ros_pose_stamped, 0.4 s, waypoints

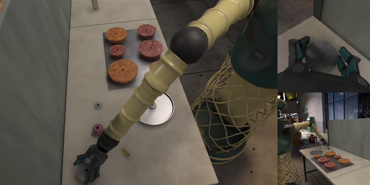R 1055 -147 36, 71 0 -71, 0 -100 0, 89. Base. Camera 980 173 966, -35 -46 -82, -80 60 0
pose: {position: {x: 1.0551, y: -0.1468, z: 0.0364}, orientation: {x: 0.924, y: -0.001, z: 0.383, w: 0.002}}
gripper: {position: 0.0888}
base: {forward: 0.0000, left: 0.0000, turn_left: 0.000}

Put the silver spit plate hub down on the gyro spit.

pose: {position: {x: 0.9600, y: -0.1646, z: 0.1479}, orientation: {x: 0.919, y: 0.096, z: 0.380, w: -0.040}}
gripper: {position: 0.0697}
